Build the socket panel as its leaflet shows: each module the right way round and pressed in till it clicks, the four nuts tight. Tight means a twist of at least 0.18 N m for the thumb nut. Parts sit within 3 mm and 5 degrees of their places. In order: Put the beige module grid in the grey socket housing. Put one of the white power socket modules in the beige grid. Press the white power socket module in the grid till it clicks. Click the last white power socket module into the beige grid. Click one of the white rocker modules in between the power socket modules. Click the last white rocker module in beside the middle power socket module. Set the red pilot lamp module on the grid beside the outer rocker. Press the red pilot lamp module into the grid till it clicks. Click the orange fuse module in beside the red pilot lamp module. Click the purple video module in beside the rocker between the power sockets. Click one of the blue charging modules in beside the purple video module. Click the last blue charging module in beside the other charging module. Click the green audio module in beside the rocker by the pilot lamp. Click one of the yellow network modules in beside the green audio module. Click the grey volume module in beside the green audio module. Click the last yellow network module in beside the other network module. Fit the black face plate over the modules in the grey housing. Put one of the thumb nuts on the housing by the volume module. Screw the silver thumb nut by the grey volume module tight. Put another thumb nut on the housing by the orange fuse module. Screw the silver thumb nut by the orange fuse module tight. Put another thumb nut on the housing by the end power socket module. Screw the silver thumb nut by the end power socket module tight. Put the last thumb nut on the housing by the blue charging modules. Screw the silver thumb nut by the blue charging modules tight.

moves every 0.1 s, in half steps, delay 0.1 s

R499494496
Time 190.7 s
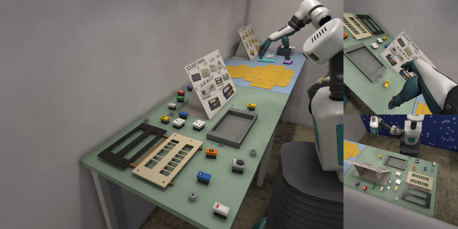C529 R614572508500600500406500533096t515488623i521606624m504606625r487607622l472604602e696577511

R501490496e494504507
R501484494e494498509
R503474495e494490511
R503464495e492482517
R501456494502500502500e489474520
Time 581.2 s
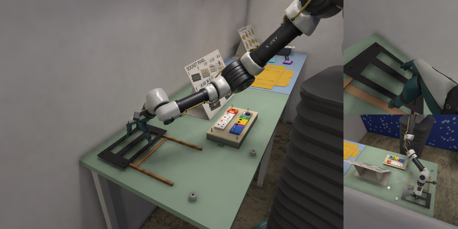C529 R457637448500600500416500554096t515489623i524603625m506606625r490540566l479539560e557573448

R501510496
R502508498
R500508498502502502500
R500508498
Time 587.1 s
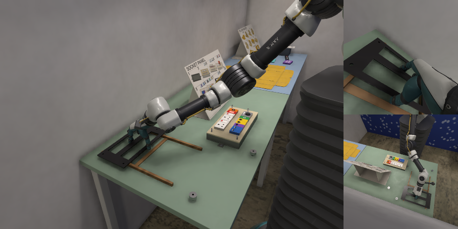C529 R457645447498600501417498555086t515497624i523599626m506598625r490540566l479539560e556574442

Rt500505501m500499500
Rt500517501i500497500m500493500r500500499l500501498
Rt501529500i500491502m500488500r500500497l501500497
Rt501535498i500488503m500483500l501500497
Rr500500497l501501497
Ri499488502r500500497l501500497
Rm499482499l500500498
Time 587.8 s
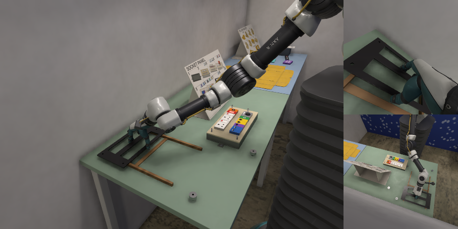C529 R457645447498600501417498555082t515501624i523598627m507597625r490540563l479539557e556574442

Rr500500497l500500498
hold
R502494500m500482499r500501497l500501498
R502490500
R502486500
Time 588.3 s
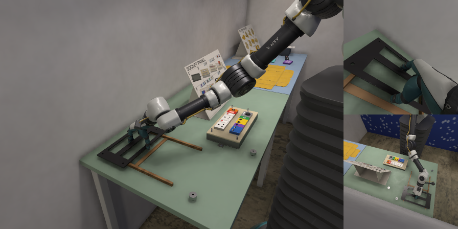C529 R457645447498600501416498555082t515501624i523598627m506598625r490540559l479540553e556574442

R502484498r500501498l500501498
R504484499
R502484500
R502486500t502533497r500502499l500501500
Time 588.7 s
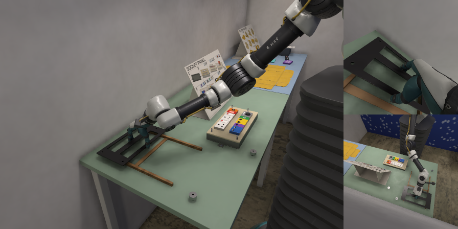C529 R457643447498600501416498555082t515501624i523598627m506598625r490541557l478541551e557574444

hold
hold
hold
R504484499
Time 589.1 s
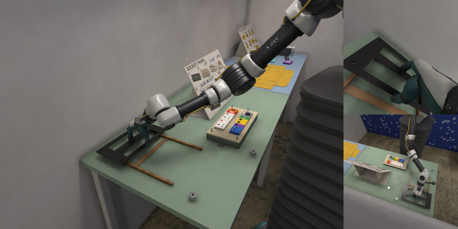C529 R457642447498600501417498555082t516501624i523599626m506598625r490543556l478542551e557574444

R507470497
R511460494500498500500
R517458487500494500500
R529466478502488500500
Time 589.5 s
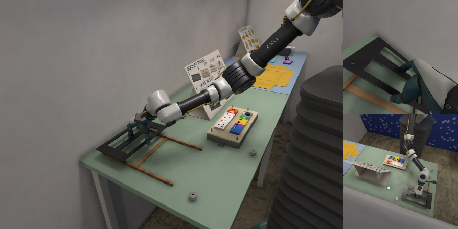C529 R458637446498600501416498554082t516501624i523599626m506598625r490543556l478542551e558574447

R539474470502482500500
R547482465500480500500
R545482463500478500500
R543486462500480500500
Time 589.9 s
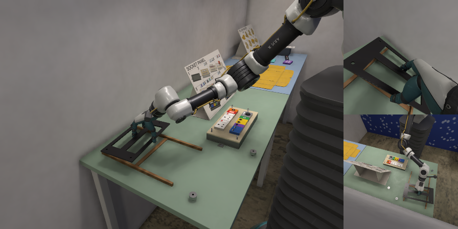C529 R465633441497600501410497544082t516501624i523599626m506598625r490543556l478542551e564575455

R541488462500478500500t500532498
R541488462500478498500
R541488462500478498500
R541488464500480500500
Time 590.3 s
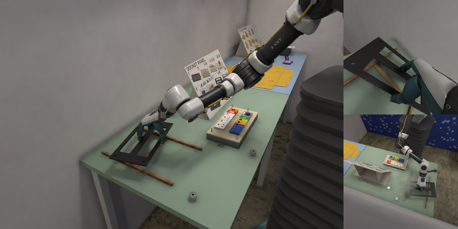C529 R473631434498600502405497531082t515501624i523599626m506598625r490543556l478542551e570575460

R543490464500480500500
R543486464500478500500
R543484464500478500500
R538486465500480500500
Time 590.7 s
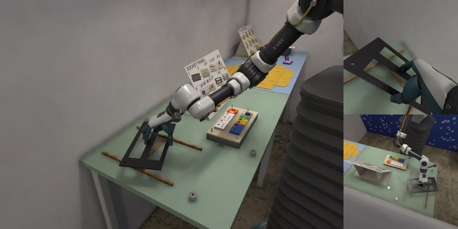C529 R481629427497600501401497517082t515501624i523598627m506598625r490543556l478542551e575576463

R536488467500482500500
R534490469502484498500
R533490472502484498500
R528490475500486500500
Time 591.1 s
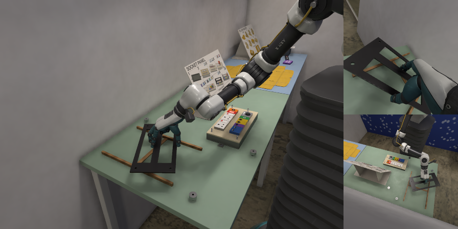C529 R488627421498600502400498505082t515501624i523598627m506598625r490543556l478542551e580576465

R525490479500486500500
R523492480500488500500
R520492482500490500500
R518494483500492500500
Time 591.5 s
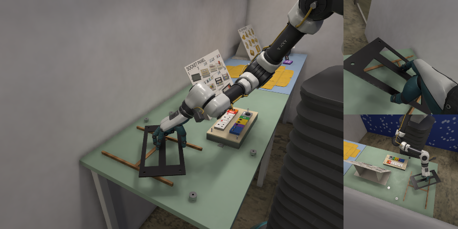C529 R492626417498600502400498496082t515501624i523598627m506598625r490543556l478542551e582577466

R515494487500494500500
R510496492
hold
hold
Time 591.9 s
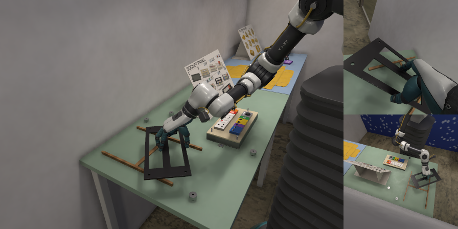C529 R495626415498600502400498493082t515501624i523598627m506598625r490543556l478542551e584577466

hold
hold
hold
R498496498
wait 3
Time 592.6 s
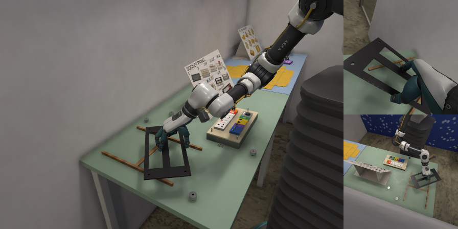C529 R495626415498600502400498493082t515501624i523598627m506598625r490543556l478542551e584577466

B500500499
B499504493
B498510482
B498518468
B497525455
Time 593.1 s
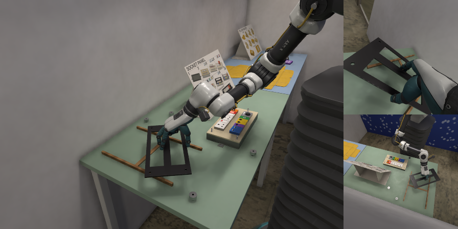C529 R497626419498600502400498496082t515501624i523598627m506598625r490543556l478542551e587577466

Rt502532497i500487502 B496531444
B496537434
B496541426
B495543422
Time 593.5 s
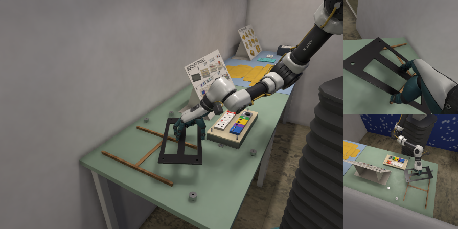C529 R514626431498600502401498513081t515501624i523598626m506598625r490543556l478542551e608578463

B495544421
B496544422
B496543423
B496539429
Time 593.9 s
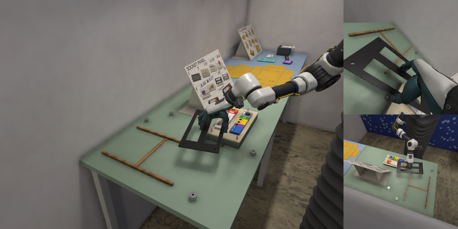C529 R539626444498600502406498535081t515501624i523598626m506598625r490543556l478542551e638577454

R497498497 B496534438
B497529447
B497523459
B498516472
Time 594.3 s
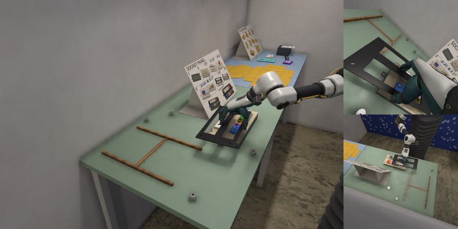C529 R559626449499600503414497550081t515501624i523598626m506598625r490543556l478542551e660577442

B499508485
hold
hold
hold
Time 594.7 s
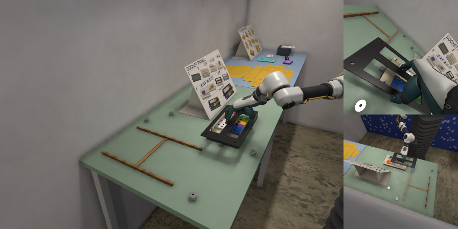C529 R564626450499600503416498554081t515501624i523598626m506598625r490543556l478542551e666577437

hold
hold
R505496507
R509500523
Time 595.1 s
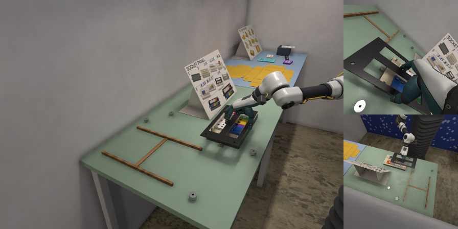C529 R563626450499600503416498554081t515501624i523598626m506598625r490543556l478542551e665578437

R517504536
R518504539
R519502543
R521502546
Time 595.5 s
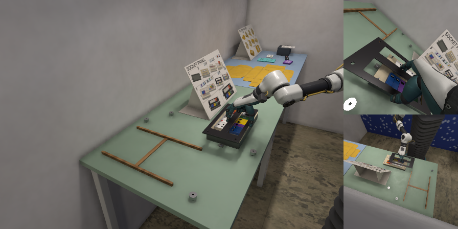C529 R567627457499600503416498554081t515501624i523598626m506598625r490543556l478542551e668572444

R521502546
R520502541500502500500
R516502538
R515502536
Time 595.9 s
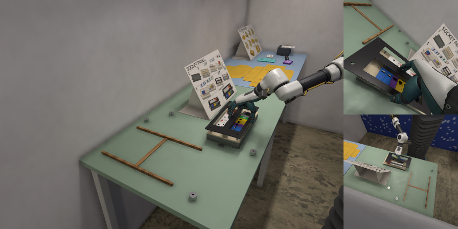C529 R571628466499600503416498554081t515501624i523598626m506598625r490543556l478542551e670562454

R513504532502500500500
R513508525
R509512516
R505514507
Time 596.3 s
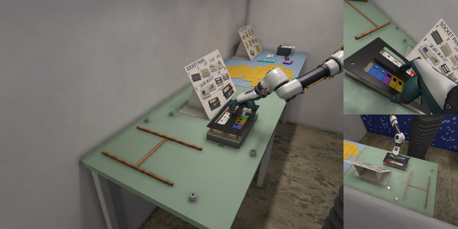C529 R573630472499600503416498554081t515501624i523598626m506598625r490543556l478542551e671556458

R501512504
R502510502
hold
hold
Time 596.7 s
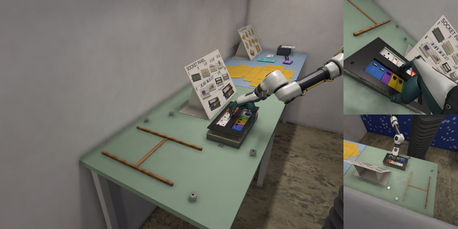C529 R574633474499600503416498554081t515501624i523598626m506598625r490543556l478542551e671558457

hold
R498496498
R496498499500500502500
R494500501
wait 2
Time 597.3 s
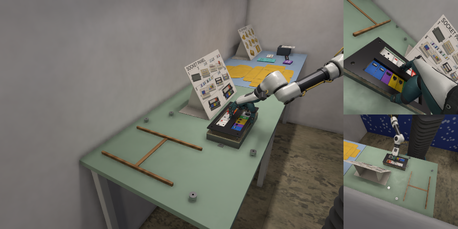C529 R573633474498600503416497554081t515501624i523598626m506598625r490543556l478542551e671559456

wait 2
R500498498
R500498498500502500500
R500500498t500531498
hold
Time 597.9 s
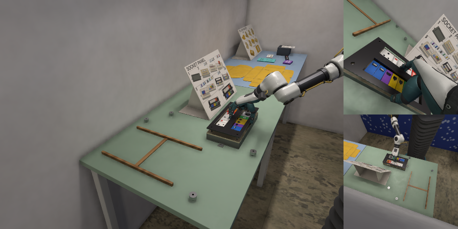C529 R573634474498600503416497555081t515501624i523598626m506598625r490543556l478542551e671559456

R500498498
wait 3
R500498498
R498500498
hold
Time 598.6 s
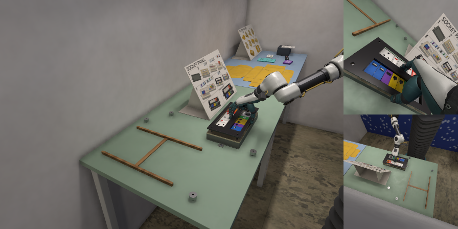C529 R574634474498600503417497555082t515501624i523598627m506598625r490543556l478542551e671559455

R498500498
hold
R498500500t502532498i500487502m499482499
hold
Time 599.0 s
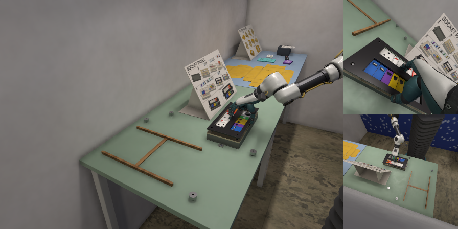C529 R573634474498600503417497555082t515501624i523598627m506598625r490543556l478542551e671560455

R498496498
R500496498
hold
hold
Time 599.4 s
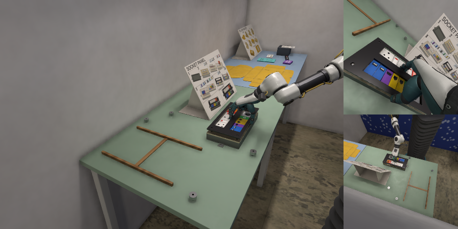C529 R573634474498600503417497555081t515501624i524598627m506597625r490543556l478542551e671560455

hold
hold
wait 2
R498498498498500502500
hold
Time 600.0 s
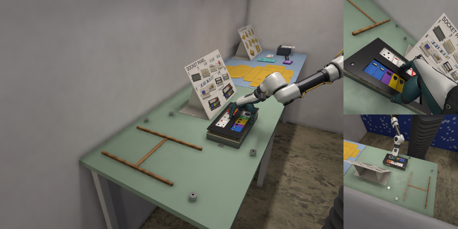C529 R573634474498600503417497555081t515501624i524598627m506597625r490543556l478542551e671560455

R500498500
hold
hold
hold
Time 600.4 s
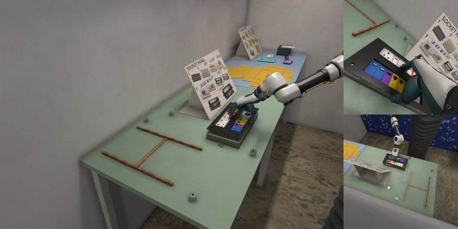C529 R573634474497600502417497555081t515501624i524598627m506597625r490543556l478542551e671560455

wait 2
Rt501519500i499492501m500489500
Rt500503500i500499500m500498500
Rt500498500i500502500m500502500
Rt500497500i500503499m500504500
Rt500492500i500504499m500506500r500499501l500499501
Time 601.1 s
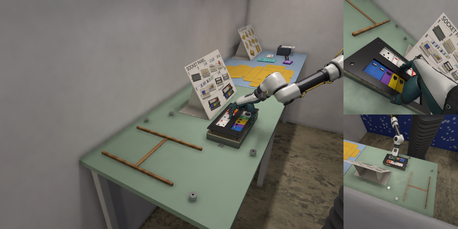C529 R574634474497600502417497555085t515498624i523599626m506598625r490543556l478542551e671559455

Ri500505499m500506500r500499502l500500503
Rm500506500r500498506l500499504
Ri500499500m500503500r500499504l501498506
Rt500501500m500501500r500497504
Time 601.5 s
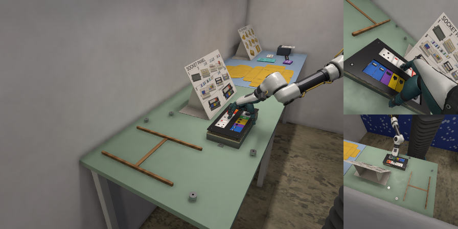C529 R574634474497600502417497555096t515491624i523604625m506604625r490542558l478542554e671560455

Rm500499500r500499505l500499502
Rl500500502
Ri501505498m500497500
hold
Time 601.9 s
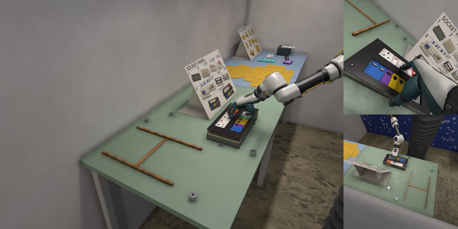C529 R573634474497600502417497555095t515492624i523599626m506605625r490540565l478540558e671560455

R501496496i501506498r500500501
R501492496i501505498l501499501
R500486498i500503499
R498482498i500502499
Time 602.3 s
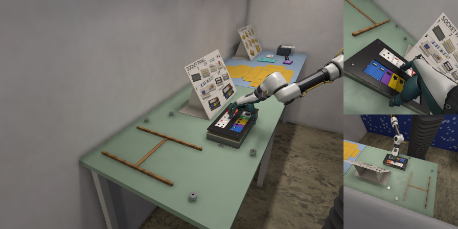C529 R574634474497600501417497555095t515492624i524600626m506603625r490540566l479539560e672559456

R498476498
R498470498
R500468498
R498474498i500504499
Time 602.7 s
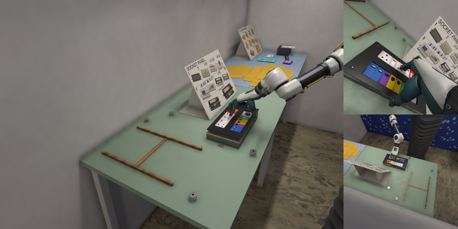C529 R574629474497600502417497555094t515492624i523598627m506603625r490540566l479539560e671554459

R498484498
hold
hold
hold
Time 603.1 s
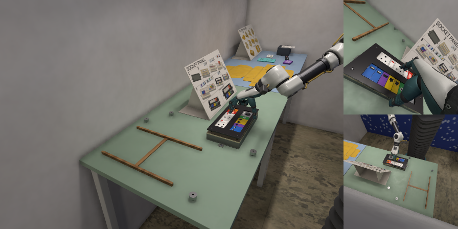C529 R574627474497600501417497555096t515492624i524602626m506603625r490540566l479539560e670549463

R503498497
R505500495
R508504493498500500500
R510504492
R510504492498500498500
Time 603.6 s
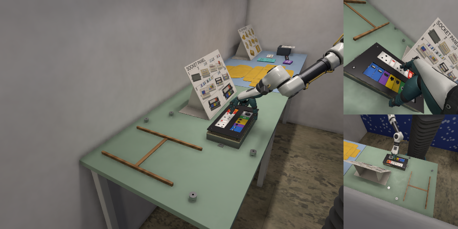C529 R575628474497600501417498555096t515492624i524602626m506603625r490540566l479539560e671548463

R510504492
R508504493
R510504494
R510504494500498498500
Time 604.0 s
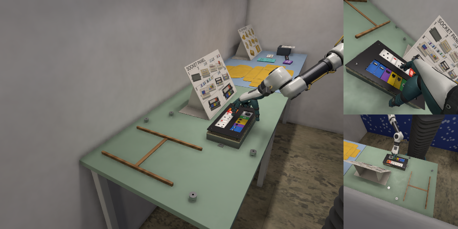C529 R577629473498600500417498555096t515492624i524602626m506603625r490540566l479539560e672548463

R510506494
R508506493
R505508495
R505508495
